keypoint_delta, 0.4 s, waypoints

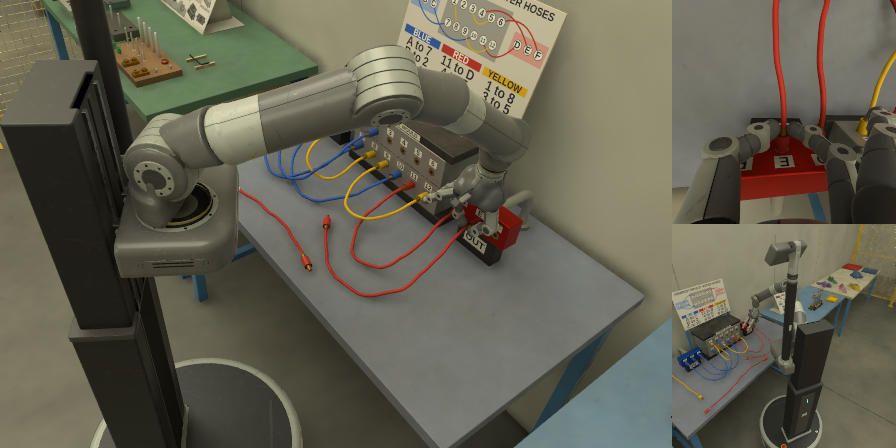R 358 902 1013, -3 99 16, -61 -14 78, 8, tips 0 -17 175, 30 112 167, 0 14 176, -30 110 168. Base. Camera 1026, 3 67 74, 100 -5 0

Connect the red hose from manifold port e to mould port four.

R471454493514502482483497511t500490502i500511491m500511503r500514489 B500500500
